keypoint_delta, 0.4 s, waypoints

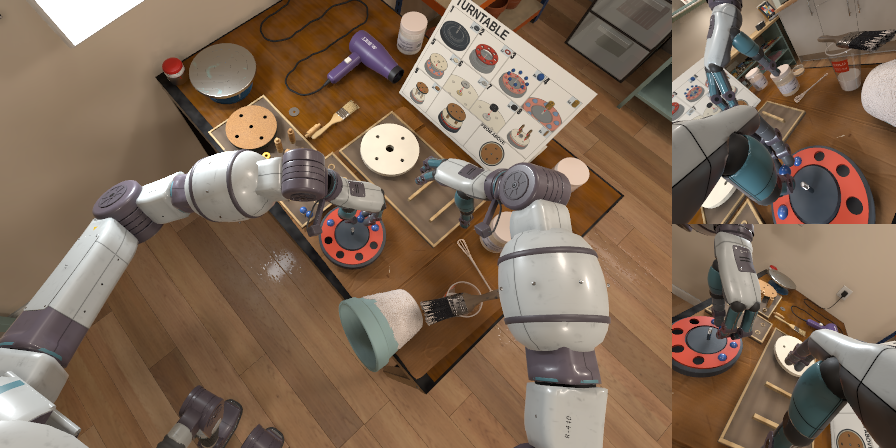R 239 792 345, 0 100 0, -61 0 80, 119, tips 21 -14 151, 30 130 153, 6 130 154. L 49 843 321, 0 100 0, -98 0 -19, 11, tips 22 -41 153, 34 -72 155, 9 -73 154. Base. Camera 1695, -1 94 34, 100 1 0

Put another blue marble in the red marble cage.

R500500499500499499502500501t501500500i500500500m500500500 L530510455511500502489500498t501495499i500502500m500501500 B500500500
